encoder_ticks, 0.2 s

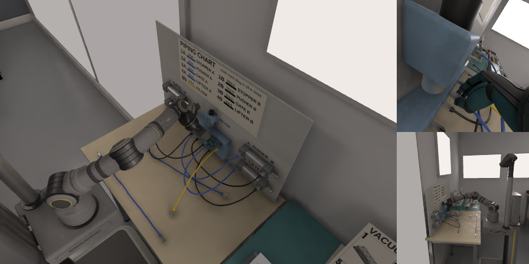R joints 31 60 59 70 -95 82 130, 637 -109 127, 33 -7 -94, 0 -100 7, 6, tips 12 31 103, 18 49 105, 4 48 105. Torso joints 568. Base. Camera 108 -642 1058, 43 50 -75, 76 -65 1
2402,2729,2721,2840,967,2985,3522,6,12,31,103,18,49,105,4,48,105,568,0,0,2048

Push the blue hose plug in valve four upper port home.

2387,2741,2716,2813,965,2983,3512,0,18,62,86,16,26,94,4,36,99,568,0,0,2048
